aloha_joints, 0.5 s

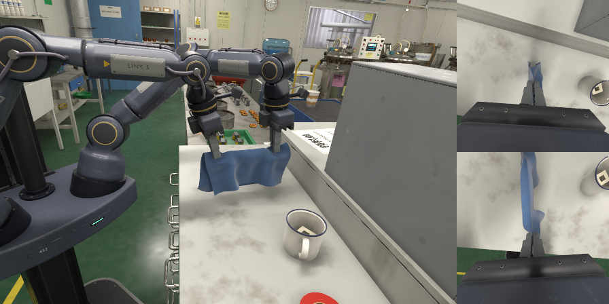R joints -64 60 -20 50 6 71 -4, 425 281 156, 16 22 -96, 81 -59 0, 3. L joints 45 35 56 66 -55 90 -122, 528 429 154, 7 11 -99, 81 -59 0, 2. Torso joints 576. Camera 790 -213 456, -50 75 -43, 82 57 6
[0.777, 0.611, 0.982, 1.154, -0.962, 1.570, -2.132, 0.02, -1.119, 1.055, -0.347, 0.881, 0.099, 1.240, -0.063, 0.03, 0.576]

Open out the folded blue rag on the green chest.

[0.615, 0.684, 0.930, 1.014, -1.011, 1.637, -2.066, 0.00, -1.020, 1.042, -0.327, 0.832, 0.093, 1.284, -0.193, 0.05, 0.576]
